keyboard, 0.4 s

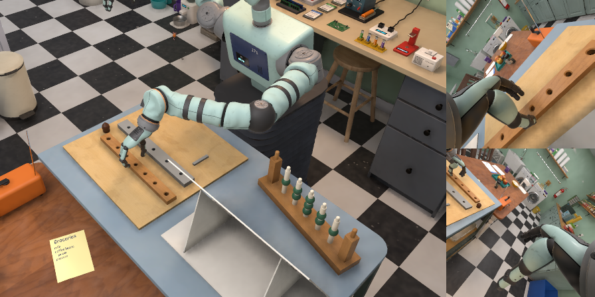R -334 701 1465, 0 100 0, -75 0 -66, 81, tips 13 -10 103, 18 89 104, 3 90 105. L -234 941 944, 1 100 0, 74 0 68, 45, tips 13 -11 104, 18 -69 106, 3 -69 106. Base. Camera 993, 2 69 73, 100 -4 0

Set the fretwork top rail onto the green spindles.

L> d2 f22 w1 x5 thumb 0 3 0 index 1 2 0 middle 0 2 0
